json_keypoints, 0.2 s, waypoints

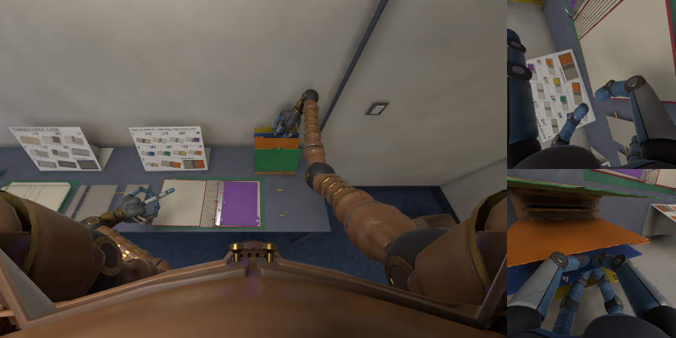R 808 -147 208, 0 45 -89, 70 64 32, 11, tips 0 -19 179, 15 -1 180, 1 12 181, -11 -1 180. L 406 508 166, 65 -30 -70, -74 -44 -51, 24, tips 0 22 162, 143 0 160, 0 -22 163, -146 0 158. Base. Head 0 60. Camera 102 1 1011, 49 0 -87, 0 -100 0
{"right": {"points": [808.2, -200.7, 315.7, 796.9, -156.8, 203.5, 818.6, -137.1, 213.3], "thumb": [0.0, -18.7, 179.2], "index": [14.6, -1.1, 179.5], "middle": [0.5, 11.8, 180.6], "ring": [-10.7, -0.8, 180.2]}, "left": {"points": [328.0, 543.2, 250.1, 389.9, 498.1, 155.2, 422.4, 517.2, 177.4], "thumb": [0.0, 21.7, 162.5], "index": [143.3, 0.1, 160.0], "middle": [-0.1, -21.6, 163.0], "ring": [-145.9, 0.2, 157.5]}, "base": [0.0, 0.0, 0.000], "head": [-0.001, 1.051]}

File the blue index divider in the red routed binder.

{"right": {"points": [808.6, -200.9, 315.2, 801.0, -153.6, 204.8, 815.1, -140.8, 211.1], "thumb": [0.0, -6.7, 172.2], "index": [-5.4, 0.0, 168.5], "middle": [-0.4, -6.2, 168.6], "ring": [6.3, 0.2, 168.2]}, "left": {"points": [328.4, 543.0, 250.0, 390.2, 497.9, 155.0, 422.9, 517.0, 177.3], "index": [146.6, 0.1, 156.8], "middle": [-0.1, -21.1, 162.3], "ring": [-145.8, 0.2, 157.6]}, "base": [-0.1, -0.1, 0.000]}
